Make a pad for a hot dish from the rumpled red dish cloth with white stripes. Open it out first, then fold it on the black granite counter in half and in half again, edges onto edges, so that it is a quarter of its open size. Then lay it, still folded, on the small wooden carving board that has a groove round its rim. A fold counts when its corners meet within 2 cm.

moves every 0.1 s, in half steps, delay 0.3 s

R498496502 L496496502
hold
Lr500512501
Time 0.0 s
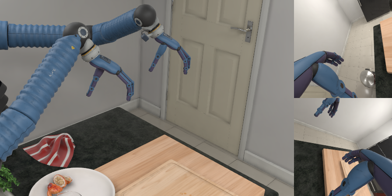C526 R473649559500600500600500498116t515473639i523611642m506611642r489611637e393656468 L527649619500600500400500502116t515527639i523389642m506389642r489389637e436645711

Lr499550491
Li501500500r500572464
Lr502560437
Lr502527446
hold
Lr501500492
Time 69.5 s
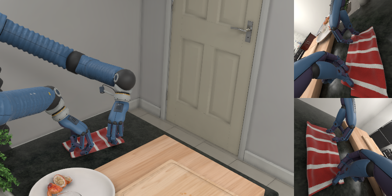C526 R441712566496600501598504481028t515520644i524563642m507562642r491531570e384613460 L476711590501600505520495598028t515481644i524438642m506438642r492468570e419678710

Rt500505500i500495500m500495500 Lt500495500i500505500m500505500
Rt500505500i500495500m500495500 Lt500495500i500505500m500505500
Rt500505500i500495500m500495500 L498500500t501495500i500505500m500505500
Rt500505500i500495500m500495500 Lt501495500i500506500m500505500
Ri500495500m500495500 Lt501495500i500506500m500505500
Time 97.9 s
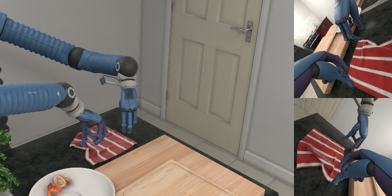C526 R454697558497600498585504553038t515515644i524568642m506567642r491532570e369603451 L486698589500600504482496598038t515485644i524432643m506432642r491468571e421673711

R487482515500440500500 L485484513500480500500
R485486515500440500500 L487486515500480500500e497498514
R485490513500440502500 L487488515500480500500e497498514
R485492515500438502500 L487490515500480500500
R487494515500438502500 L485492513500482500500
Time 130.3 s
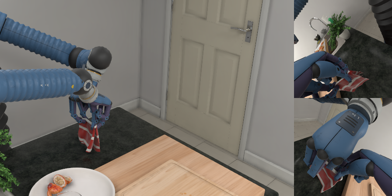C526 R460682563491599505568503573000t515530644i525545644m506545642r491535558e372595454 L448682575509599495568497573001t515468644i524452642m506453643r491464557e424670700

R539530537e557504540 L535530539498500500500
R552536548496500504500 L548536551494500502500
R558542556492500505500 L557540560492500505500
R561546558490498507500 L559544562491500509500
R558546556489500509500e587512584 L557546558491500511500
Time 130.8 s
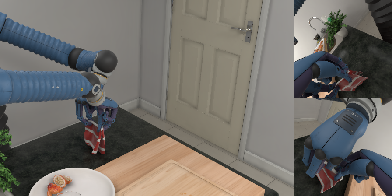C526 R468689570488599504568505573000t515530644i525545644m506545642r491535558e384596462 L455689582509599493568499573001t515468644i524452642m506453643r491464557e422673706

R552546550487500511500e581516584 L550548552489500511500
R546548545487500511500e575518585 L544550547487500511500
R537544535489500509500 L535546539487500511500
R528536528488500507500 L527536532489500509500
R519526519490500505500 L516526523492500507500
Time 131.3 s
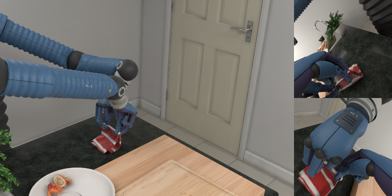C526 R482702583479598494567519572000t515530644i525545644m506545642r491535558e405598482 L470702595499599483568513572001t515468644i524452642m506452643r491464557e417680712

R513516513494500502500 L511514515
R504506506 L505506508
R500500502
L496498504
hold
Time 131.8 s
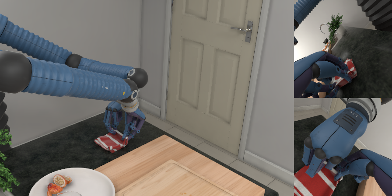C526 R487709587474596488566526571000t515530644i525545644m506545642r491535558e412601492 L475709599494597477567521571001t514468644i524452642m506452643r491464557e415683713

hold
hold
R498498500t500510500i498495497m500498498r500500501 Lt501490499i499502498m500504496r500501502
Rt500497501i500509499m500511500r500498506 Lt501504501i500491500m500492499r500502506
Rt499485500i500520499m500521500r500499508 Lt500516500i500483500m500483499r500504511
Rt499481500i499517499r500497510 Lt500520500i500481501m500481500r500503510
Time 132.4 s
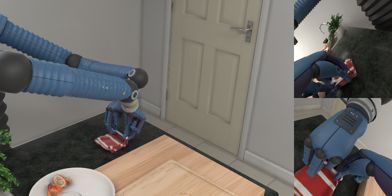C526 R487709587474596488566526571000t515530644i525545644m506545642r491535558e412601492 L475709599494597477567521571001t514468644i524452642m506452643r491464557e415683713

Ri499517499m500515500r500498507 Lm500486500
Ri499508500r500498504 Lr500500503
Ri500505500
R498496502
hold
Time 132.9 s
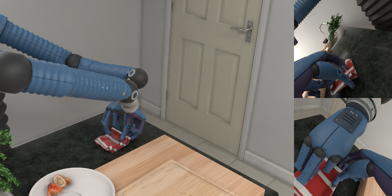C526 R487709587474596488566526571040t514513645i524567642m507568642r491532570e412601492 L474709599494597478567521571041t515487644i524431643m506431642r491468570e415683713

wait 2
R498498502
hold
R498496502
R500486500 L496488504
R500472500502500496500 L494474506502498498500
R500456498505498492500 L489454517508498495500
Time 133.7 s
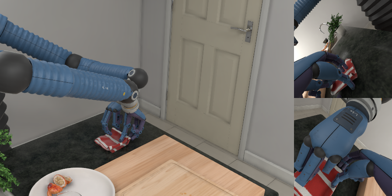C526 R487709587474596488566526571043t514512644i524570642m507570642r491531570e412601492 L474709599494597478567521571042t514487644i524430643m506430642r491468571e415683713

R496444494509494489500e480488473 L480436530514496493500e514464529
R491436491509492485500 L469426544517494493500e511456545
R487436489509490481500 L462424559520490495500
R479444492507484481500 L461428567520488496500
R473456492507480483500 L461436569520484498500
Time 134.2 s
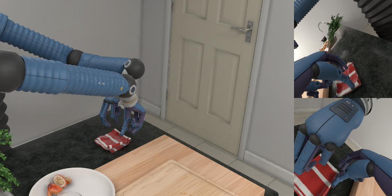C526 R488700586481598492565519573043t514512644i524570642m507570642r491531570e409598488 L472699604498599484566513574042t514487644i524430643m506430642r491468571e417679718

R468470496505476488500 L469444567516482501500
R464480503503472492500 L477454564510478501500
R459490509502468496500e491524485 L484464559506474502500
R455496513502464498500e493528486 L488468555502472500500
R451502516500460500500e500530494 L490472553500470500500
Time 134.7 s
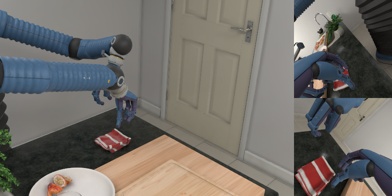C526 R482689584497600496551505586043t514512644i524570642m507570642r491531570e399597475 L463682623502600502553498585042t515487644i524430643m506430642r491468571e415668737

R449504516500460502500e502534496 L492474553500470500500
R455502513500464502500e504528500 L494476549500474502500
R461500511500468500500 L493478543500476502500
R469500510500476500500 L494482533500482500500
R479500508500484502500 L496486522500488500500
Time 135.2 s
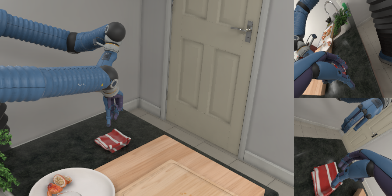C526 R471689587500600496522504598043t514512644i524570642m507570642r491531570e397602473 L461675636502600503531496595042t515487644i524430643m506430642r491468571e410666749

R488500503500492502500 L497492512500494500500
R494498500500496500500
hold
hold
R498496502
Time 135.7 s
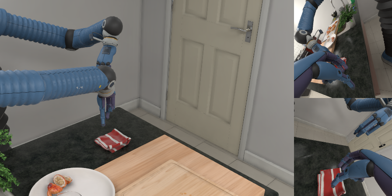C526 R465690589500600496505504600043t514512644i524570642m507570642r491531570e397606472 L460673642501600503519497598042t514487644i524430643m506430642r491468571e406665756

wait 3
R498504500t500502500i500498500m500498500
R500514500i500499500m500499500
R500528498t501507500i500497499m500497499r500500498
R500540498t500501500i500499500m500499500r500500501e511524509
R500548498500502500500t500504500i500497500m500498500r500500499e511522509
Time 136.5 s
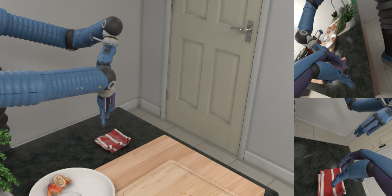C526 R465691589500600496505504600041t515513644i524569642m507569642r491531570e397606472 L460673642501600503519497598042t514487644i524430643m506430642r491468571e406665756

R500546500t500498500i500500501m500500501r500500501 L498496500
R500542500
R500538500500500500500
R498532500
R496528500
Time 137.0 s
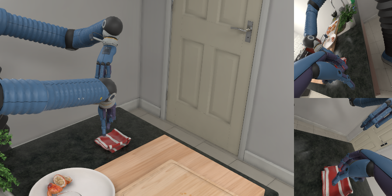C526 R466703588500600496506504600036t515517645i524567642m507568642r491531570e398611473 L460673642501600503519497598042t514487644i524430643m506430642r491468571e406665756

R498518500e509512509
R498510502e509504509
R498504502
Ri500501500
hold
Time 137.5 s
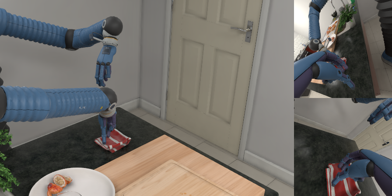C526 R466711588499600496506504600037t515515644i524567642m507568642r491531570e399616474 L460672642501600503519497598042t514487644i524430643m506430642r491468571e406665756

hold
Rt500502500i500499500m500498500
Rt500505500i500495500m500495500
hold
Rt500505500i500495500m500495500
Rt500505500i500495500m500495500
Rt500505500i500495500m500495500
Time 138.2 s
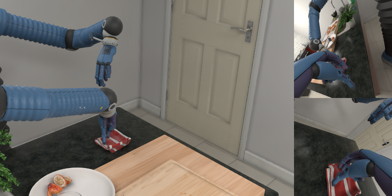C526 R466711588500600496506504600031t515517644i524563642m507563642r491531570e400615474 L460672642501600503519497598042t514487644i524430643m506430642r491468571e406665756

Rt500505500i500495500m500495500
Rt500505500i500495500m500495500
Rt500505500i500495500m500495500
Rt500505500i500495500m500495500
Rt500505500i500495500m500495500
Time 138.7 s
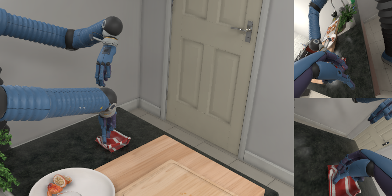C526 R466711588500600496506504600019t515522644i524556642m507556642r491531570e400615475 L460672642501600503519497598042t514487644i524430643m506430642r491468571e406665756

Rt500505500i500495500m500495500
Rt500505500i500495500m500495500
Rt500505500i500495500m500494500
Rt500505500i500494500m500494500
Ri500494500m500494500
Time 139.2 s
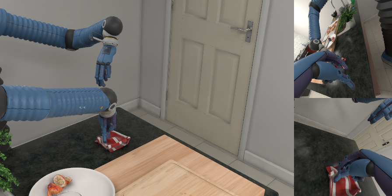C526 R466711588500600496506504600009t515525644i524549642m507549642r491531570e400615475 L460672642501600503519497598042t514487644i524430643m506430642r491468571e406665756

Rt501501500
Rt501506500i498497498m499496497r500500499
Rt501512500i498496497m499494496r500501496
Rt501517499i497494496m499493495r500500496
Rr500500496
Rr500501496
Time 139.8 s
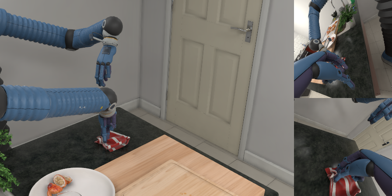C526 R466711588500600496506504600002t514526644i524543643m507543643r491531570e400615475 L460672642501600503519497598042t514487644i524430643m506430642r491468571e406665756

Rr500501496
Rr500501497
Rr500501497
Rr500501497
Rr500501497
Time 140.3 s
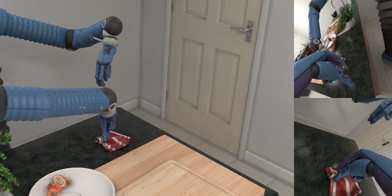C526 R466711588500600496506504600000t514527644i524543642m507542642r491533563e400615475 L460672642501600503519497598042t514487644i524430643m506430642r491468571e406665756

Rr500501498
Rr500502498
hold
hold
hold
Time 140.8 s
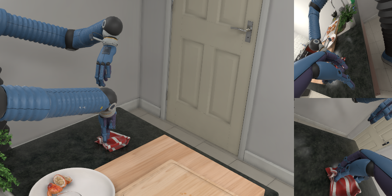C526 R466711588500600496506504600000t514527644i524543642m507542642r491535558e400615475 L460672642501600503519497598042t514487644i524430643m506430642r491468571e406665756

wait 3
R498498500
R498492500
R498482500
R500472500500502500500
R500466498
R500464498500502500500
R500470500
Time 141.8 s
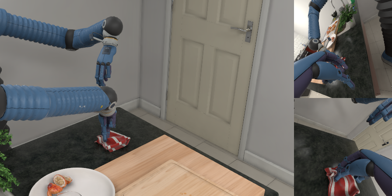C526 R467708588500600496506504600000t514528644i524543642m507543642r491536557e399614474 L460673642501600503519497598042t514487644i524430643m506430642r491468571e406665756

R500478500
hold
hold
hold
R496502502
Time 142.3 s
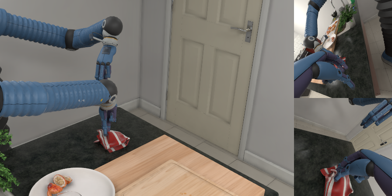C526 R467702587500600496507504600000t514528644i524543642m507543642r491536557e398612473 L460672642501600503519497598042t514487644i524430643m506430642r491468571e406665756

R496508502e509504509
R496516504e511506511
R496522504500498500500
R494526504
R494528502
R496520502
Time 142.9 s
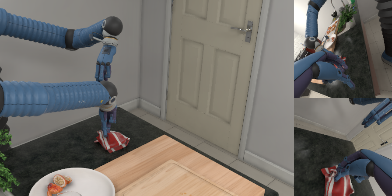C526 R467705588499600496507504600000t514528644i524543642m507543642r491536557e399613474 L460672642501600503519497598042t514487644i524430643m506430642r491468571e406664756

R496510502500498498500
R496504502
hold
R498500500
hold
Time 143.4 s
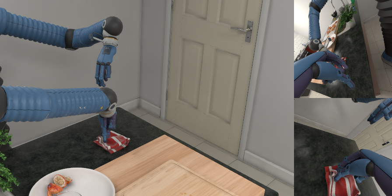C526 R466711588500600496506504600000t514528644i524543642m507543642r491536557e400616474 L460673642501600503519497598042t514487644i524430643m506430642r491468571e405664756

Ri498494497
Rt501506501i500502500m500503499r500499503
Rt501491501i502519501m500517500r500496508
Rt501480500i503529501m500531501r500498509
Rt500477499i500523500m500525501r500499507
Rt500481498i498515499m500516500r500499506
Rt500488498i498508499m500509500
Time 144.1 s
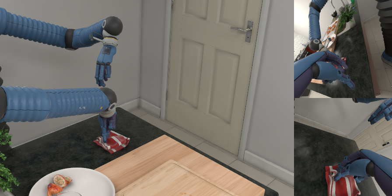C526 R466711588500600496505504600005t514529645i524548642m507548642r491534561e400616474 L460672642501600503519497598042t514487644i524430643m506430642r491468571e405664756

Rt500492498m500507500
Rt500496499i500502500m499506501
Rt500503501i500498500m500499501
Rt500510502i500495500m500495500r500500497
Rt501515503i499493499m500493499r500500496
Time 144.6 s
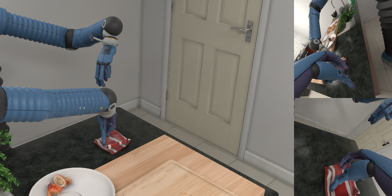C526 R466711588500600496505504600057t515503643i524576642m507574641r491532571e400616474 L460673642501600503519497598042t514487644i524430643m506430642r491468571e405664756

Rt501514502i499494499m500494499
Rt501509501i500496499m500496499r500501496
Rt500504500i500498500m500498500r500501496
hold
Rt500500499i500499501m500499501r500501497
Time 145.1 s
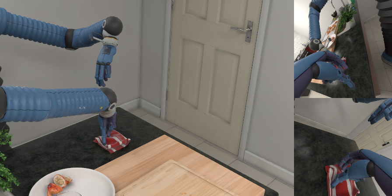C526 R466711588500600496505504600040t515514645i523569641m506568641r491532567e400616474 L460672642501600503519497598042t514487644i524430643m506430642r491468571e405664756

hold
Rr500501500
Ri501499500m500498500r500499503
Rr500499504
Rr500499504
Ri500499500m500500501
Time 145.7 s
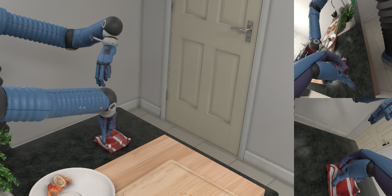C526 R466711588500600496505504600037t515514644i523567642m506566641r491534562e400616474 L460672642501600503519497598042t514487644i524430643m506430642r491468571e405664756

R498496500r500499502
R498490500
R498480500m500499500r500500502
R498468502
R500456502i500503500m500503500r500500503
